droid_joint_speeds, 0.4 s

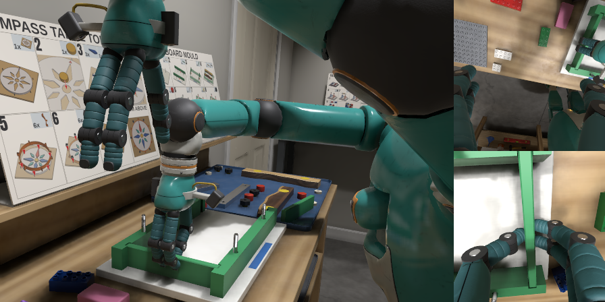R joints 118 15 -72 66 92 -90 -4, 492 148 917, 2 6 -100, 17 98 6, 5, tips 0 -11 144, 12 11 146, -12 11 146. L joints 132 86 -75 89 -67 114 -52, 470 337 1149, 0 0 -100, 0 -100 0, 126, tips 0 75 145, 12 -74 147, -12 -74 147. Torso joints 411. Base. Camera 298 702 1218, 19 -96 -19, -98 -20 5

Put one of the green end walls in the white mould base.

[0.01, -0.02, 0.00, -0.04, 0.01, -0.02, -0.02, 0.91, 0.000, -0.079, 0.039, 0.000, 0.072, 0.035, 0.000, 0.072, 0.035, 0.00, 0.00, 0.00, 0.00, 0.00, 0.00, 0.00, 0.00, 0.000, 0.000, 0.000, 0.000, 0.000, 0.000, 0.000, 0.000, 0.000, 0.000, 0.000, 0.000, 0.000]
